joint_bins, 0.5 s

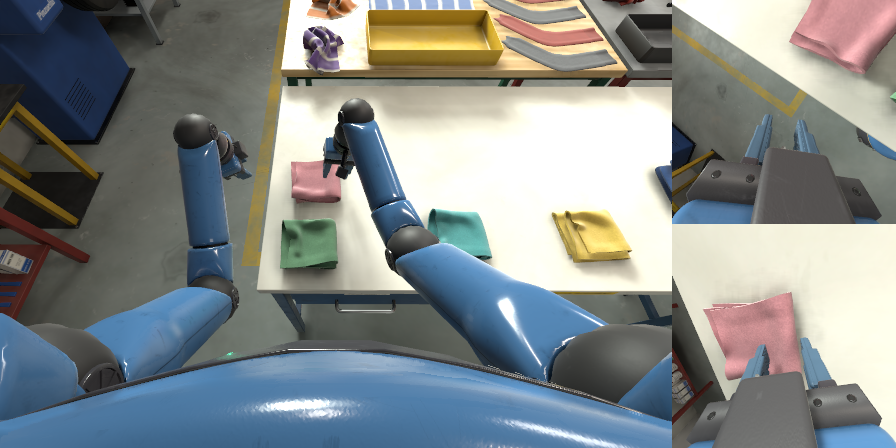R joints -18 36 68 10 -96 16, 631 2 852, 8 20 -98, 6 -98 -20, 46. L joints 7 20 102 9 -100 -74, 609 247 901, 37 -10 -92, -88 -35 -32, 33. Torso joints 636. Base. Head 0 62. Camera 95 0 1543, 47 0 -88, 0 -100 0

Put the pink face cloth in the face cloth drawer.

128 131 108 130 142 124 126 128 128 128 128 128 128 91 128 128 128 128 128 128
